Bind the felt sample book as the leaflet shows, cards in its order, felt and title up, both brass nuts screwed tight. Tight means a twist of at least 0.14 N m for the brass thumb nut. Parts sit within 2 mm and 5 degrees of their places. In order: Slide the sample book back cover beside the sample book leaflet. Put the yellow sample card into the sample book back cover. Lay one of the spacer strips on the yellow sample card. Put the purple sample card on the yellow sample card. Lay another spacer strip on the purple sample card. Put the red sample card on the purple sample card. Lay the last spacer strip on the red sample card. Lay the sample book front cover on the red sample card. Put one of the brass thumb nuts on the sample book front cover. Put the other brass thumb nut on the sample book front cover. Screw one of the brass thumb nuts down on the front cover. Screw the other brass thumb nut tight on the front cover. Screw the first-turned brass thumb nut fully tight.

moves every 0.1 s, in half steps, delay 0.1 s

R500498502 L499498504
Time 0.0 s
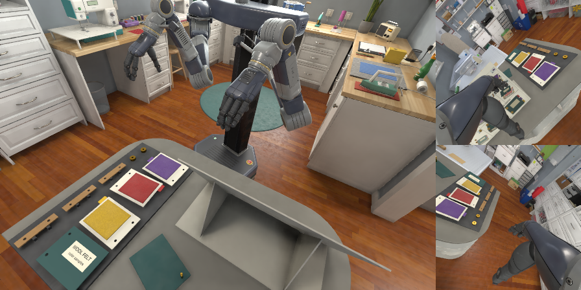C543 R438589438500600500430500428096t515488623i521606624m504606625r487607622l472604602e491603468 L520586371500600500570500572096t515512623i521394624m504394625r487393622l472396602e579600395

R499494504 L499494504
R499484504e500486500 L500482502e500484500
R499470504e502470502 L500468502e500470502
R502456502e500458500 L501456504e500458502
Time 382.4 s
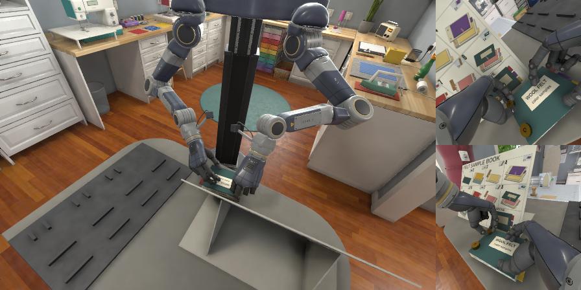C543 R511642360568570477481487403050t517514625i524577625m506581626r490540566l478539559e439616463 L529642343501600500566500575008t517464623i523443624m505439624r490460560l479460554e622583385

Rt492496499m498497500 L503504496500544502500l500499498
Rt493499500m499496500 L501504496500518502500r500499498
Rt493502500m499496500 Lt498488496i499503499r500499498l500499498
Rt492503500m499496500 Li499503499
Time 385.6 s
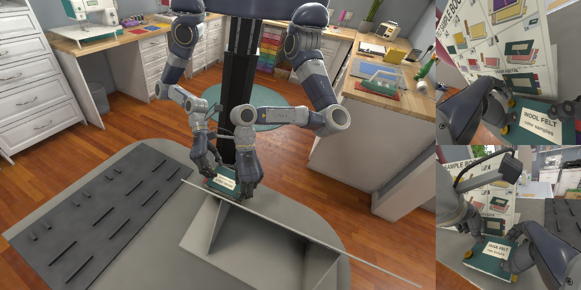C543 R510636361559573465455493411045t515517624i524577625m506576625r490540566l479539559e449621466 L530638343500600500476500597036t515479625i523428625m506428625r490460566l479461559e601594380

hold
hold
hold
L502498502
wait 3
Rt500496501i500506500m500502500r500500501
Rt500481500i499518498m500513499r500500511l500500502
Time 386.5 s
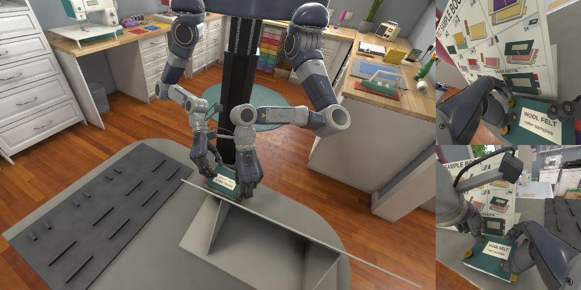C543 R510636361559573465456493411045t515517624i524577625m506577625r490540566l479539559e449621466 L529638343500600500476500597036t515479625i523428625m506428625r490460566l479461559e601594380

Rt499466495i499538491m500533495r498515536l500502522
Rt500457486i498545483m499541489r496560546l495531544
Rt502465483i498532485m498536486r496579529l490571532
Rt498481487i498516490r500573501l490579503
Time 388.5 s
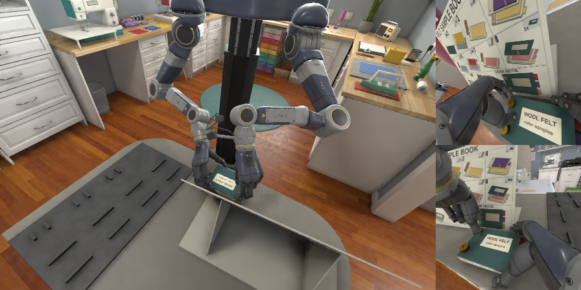C543 R511646360559572464454493411096t515482620i521611621m504613621r488614618l471611598e444619463 L529638343500600500476500597036t515479625i523428625m506428625r490460566l479461559e601594380

Ri500501499
Rt500498500m500496503
Rt501509504m500491502
Rt501507503
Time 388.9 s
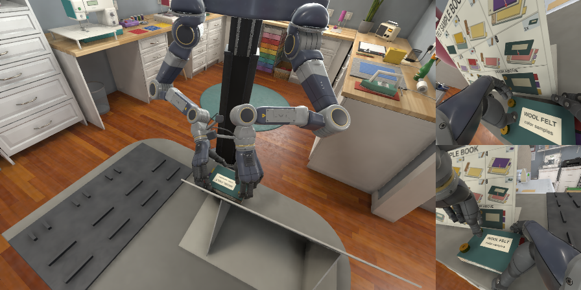C543 R511646360559572464454493411096t515481620i521612620m504611623r488614618l471611598e444619463 L529638343500600500476500597036t515479625i523428625m506428625r490460566l479461559e601594380

Rm500491501
Rt501502501m500491501
Rm499491501
Rt500502501m499491501
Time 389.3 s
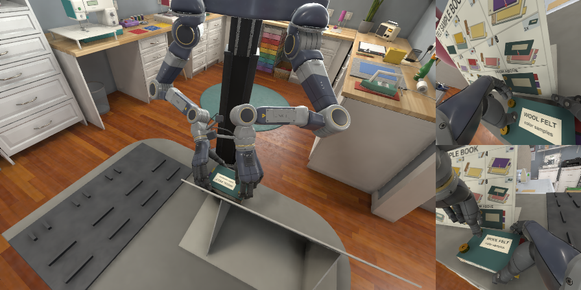C543 R511646360559572463454493411096t516488623i521612620m504601624r488614618l471611598e444619463 L529638343500600500476500597036t515479625i523428625m506428625r490460566l478461559e601594380

Rt500504501m499491500
Rt500505501
Rt500506501
Rt500507502
Rt501508502
Rt501509502
hold
R499500504500496500500t501510502 L503498505
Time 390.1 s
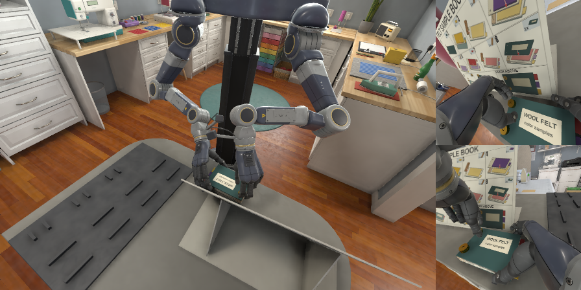C543 R511646360559572463454493411096t517488622i521612620m503600624r488614618l471611598e444619463 L529638343500600500476500597036t515479625i523428625m506428625r490460566l478461559e601594380

R497500507500492500500t501511503 L507498505
R496498509500490500500t501512503 L509498506
R496498509500490500500 L509498506
R499498506500492500500 L509498506
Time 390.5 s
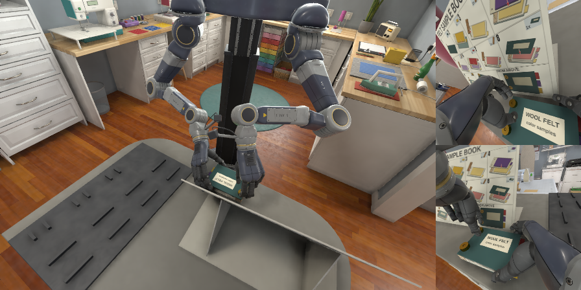C543 R511646361561572467459493409096t519491623i521612620m502601624r488614618l472611598e439617463 L531638343500600500476500597036t515479625i523428625m506428625r490460566l478461559e602594381

R499498504 L507498505
hold
L504500503
hold
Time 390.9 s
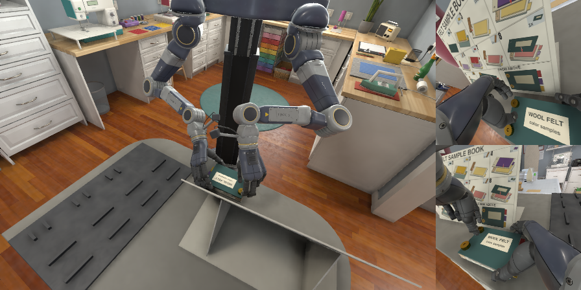C543 R511646362562572468462493408096t519491624i521612620m502602624r488614618l472611598e438616462 L532638344500600500476500597036t515479625i523428625m506428625r490460566l478461559e603594382

hold
L500498498500512500500t500499500i500501500m500501500
L499498496500522500500
L501504494500526500500
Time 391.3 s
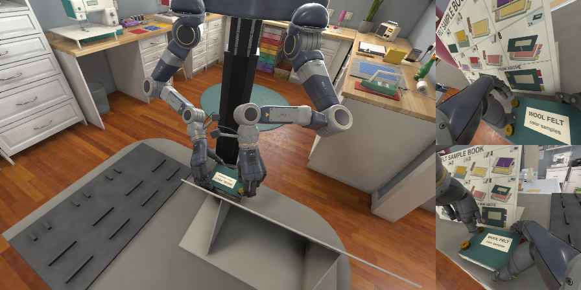C543 R511646362562572468462493408096t519491624i521612620m502602624r488614618l472611598e438616462 L532638344500600500482500598035t515478625i523429625m506428625r490460566l478461559e605594382

L501510494500526500500e526490503
L501514496500518500500
L498518498
L500512500
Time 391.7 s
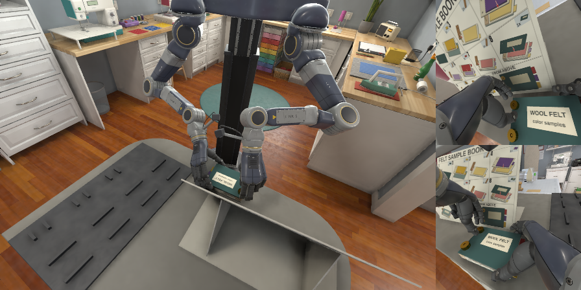C543 R511646362562572468462493408096t519491624i521612620m502602624r488614618l472611598e438616462 L532640342500600500497500600034t515478625i523429625m506428625r490460566l478461559e609593383

L500504502
hold
hold
L502500502t500495500i500504500m500503500
L501502504t500488500i500512500m500511500
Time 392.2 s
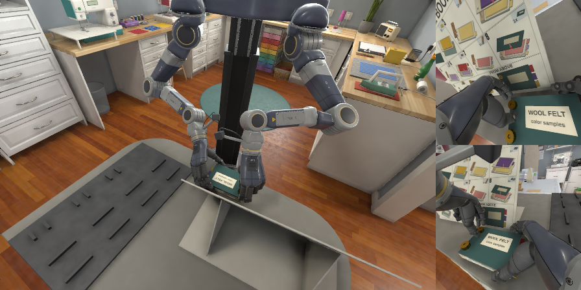C543 R511646362562572468462493408096t519491624i521612620m502602624r488614618l472611598e438616462 L532641342500600500497500600034t515478625i523429625m506429625r490460566l478461559e609593383

Lt500487500i500512500m500511500
L500502500500504500500t500496499i500501500m500501500
L500504500500528500500t501488497i499505498m500503499r500500499l501499499
L500504500498554500500t501494499i500504499m500501500r499500500l501500500e549476509
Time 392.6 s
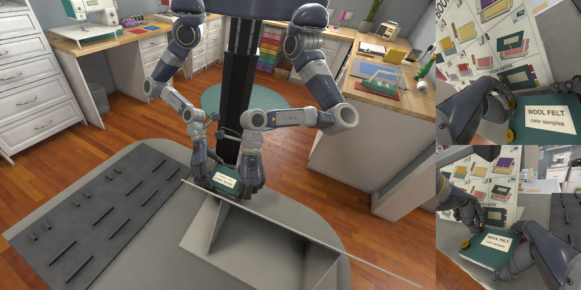C543 R511646362562572468462493408096t519492624i521612620m502602624r487614617l472611598e438616462 L532641342500600501501499600020t515472625i524437626m506437625r490460566l478461559e611593384

L502504500498568500500t501487497i500507499m500506499r500500499l501499499e557464509
L502504500500572500500t501481495i499510498m499507498r500500497l501500497e553458508
L500504500500572500500t500478493i498511497m499508497e544454502
L498506502500572500500i498511496r500500497l501499498e534446494
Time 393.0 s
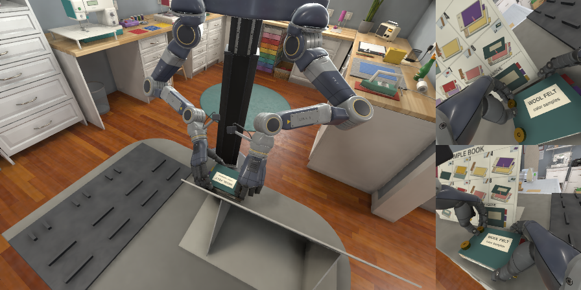C543 R511646362562572468462493408096t519492624i521612620m502602624r487614617l471611598e438616462 L532641342500600501548499588017t518470625i524438626m506439625r490460564l478461557e622584385

L500506502500570500500r500500497l501499498e523440488
L500506502500566502500l501499498e511444484
L500504502500542502500r500500497l501499498e504466491
Lr500500497l500499498
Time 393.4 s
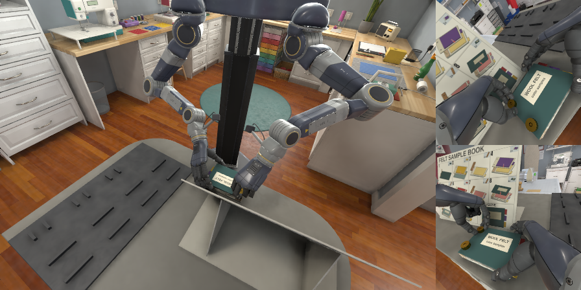C543 R511646362562572468462493408096t519491624i521612620m502602624r487614617l471611598e438616462 L531641342500600500583500555016t519470625i524438626m505440625r491460561l478460554e625573382

Ll500499498
L500504502r499499498l500499498
Lt498479493
L500502502t497485495i498507498m501502498r499500501l501501501
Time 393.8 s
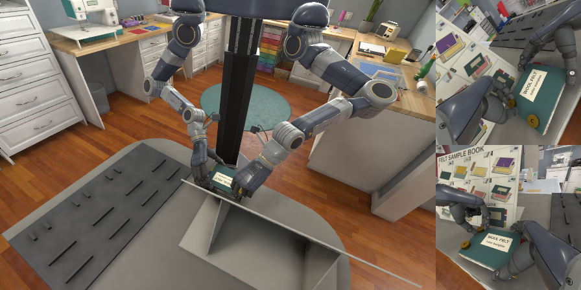C543 R511646362562572468462493408096t519492624i521612620m502602624r487614617l472611598e438616462 L531642342500600500585500553016t519470625i524438626m505440625r491460558l477458552e625572382

L500502502500498500500t496498498i499498499m501494500r500500505l501501504
L500502502500476500500t496507500i499492500m501489501r500500507l502503506
L500500502498452500500t496508500i499492500r500500507l502502506
L500500500498434500500m500493501
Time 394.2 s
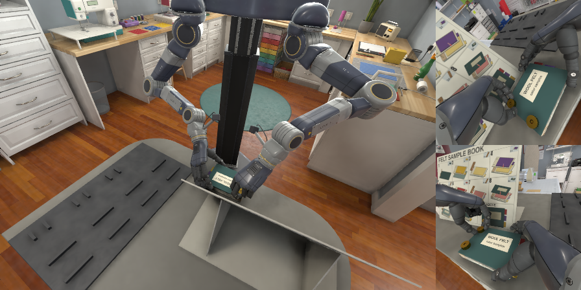C543 R511646362562572468462493408096t519492624i521612620m502602624r487614617l472611598e438616462 L531642342500600501581500559020t517470624i524436625m506435624r490460562l477460556e625574383

L502500502500422500500e468562506
L502500502500418500500m500499500e454558497
L500500502498422500500e444550494
L499500504498450500500
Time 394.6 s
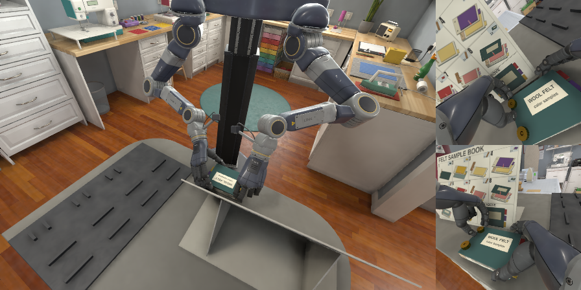C543 R511646362562572468462493408096t519492624i521612620m502602624r487614617l471611598e438616462 L532642342499600501532500595033t514477624i523429625m506429625r490460566l478462560e617588384

L499500504
L500500502
hold
Lt501495500i500504500m500504500
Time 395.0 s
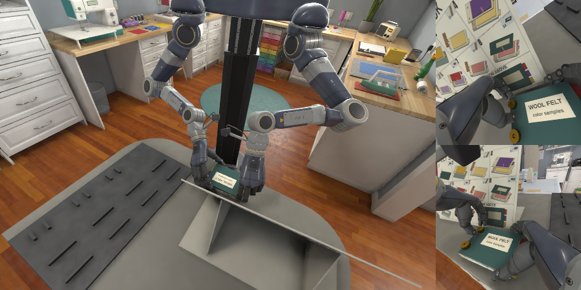C543 R511646362562572468462493408096t519492624i521612620m502602624r487614617l471611598e438616462 L532642342499600500518500598033t514477624i523429625m506429625r490460566l478462560e615589384

Lt501488500i500512500m500512500
L498500500m500512500
L498502500t502493499i500503499m500502499r500499499
L500504500500504500500t501495499i500504499m500503499r500499500
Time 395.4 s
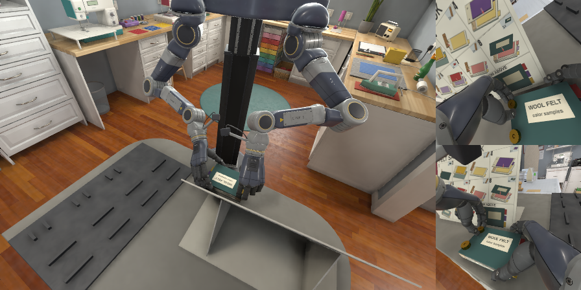C543 R511646362562572468462493408096t519492624i521612620m502602624r487614617l471611598e438616462 L531641342500600500518500598018t514472625i524437626m506439626r490460566l478462560e614589383

L500504500500526500500t502493498i500505499m500503499
L500502500500552500500t502486496i499509498m500508498r499500498l501499498
L500502500500564500500t503478493i498511496m500509496r500500497e542458502
L500502502500566500500t499493500i500503500m500501501r499500500l501500500e535448496
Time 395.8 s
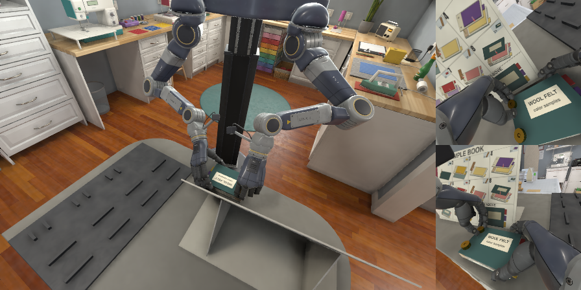C543 R511646362562572468462493408096t519492624i521612620m502602624r487614617l472611598e438616462 L531642342500600501547499588017t518472625i524438626m506441625r490460565l478461558e620584384

L499504504500566500500e528444491
L497504504500566502500t497495499i500502499m500499500r500500502e519442487
L499504506500566500500t498487496i499508497m500504498r500500499l501500500e507448485
L497504506500562500500t497486496i499509497m500504498r500500497l501500497e498466487
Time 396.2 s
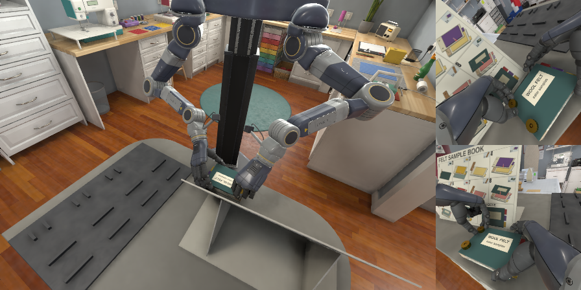C543 R511646362562572468462493408096t519491624i521612620m502601624r487614618l471611598e438616462 L531641341501600500583499556017t519471625i524436626m506442625r490460566l478461559e625572381

L497504506500540502500t497482495i498512497m500507498e497486493
L499502506500516502500t496495499i500505499m500499500r500500501l501500501
Lt496491498i499505499m500501500
Lt496494499m500499500
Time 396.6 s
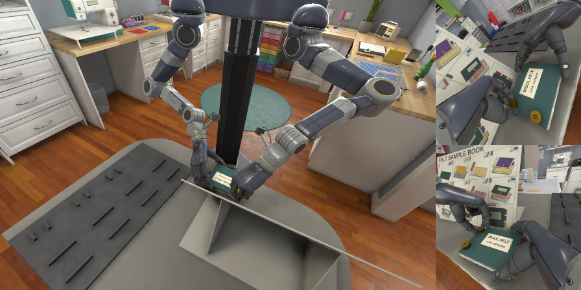C543 R511646362562572468462493408096t519491624i521612620m502601624r487614618l471611598e438616462 L531641341500600500591500541016t519471625i524437626m506442625r490460565l478461559e624570381

Lt496493498m500501500
L499502504t496496498i499502499m500498500
L499500504t496502499i500497499m501492501
Lt497506499i500493499m501488500
L500500502500498500500i500492500m500489501
L502500502500478500500t499505500m500494500e502524509
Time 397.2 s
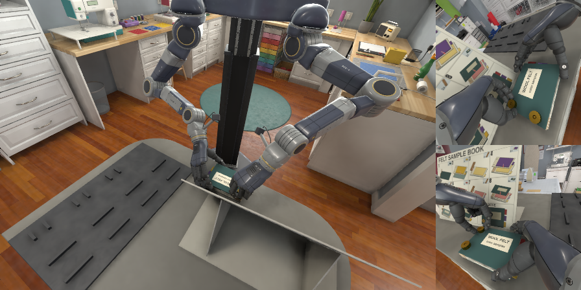C543 R511646362562572468462493408096t519491624i521612620m502601624r487614617l472611598e438616462 L531642342500600500591500541027t516474624i524432625m507433625r490460566l478461559e624570381

L501500504500452500500e503544517
L502500502500434500500e493576527
L502500500500424498500e479586527
L502500498498412498500e459578515
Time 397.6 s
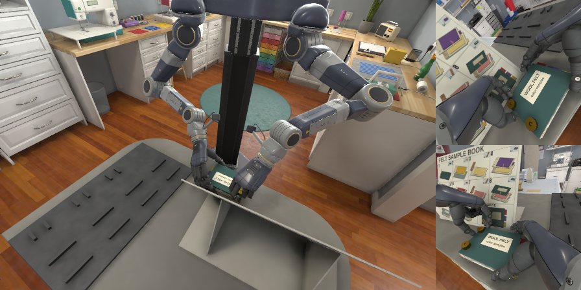C543 R511646362562572469462493408096t519492624i521612620m502602624r487614617l472611598e438616462 L531642342500600501575500566033t515478624i524429626m506429625r490460566l478461559e625579384

L502500500498402500500e439566501
L499498504498422500500e444546496
L500500502498462500500e468520496
hold
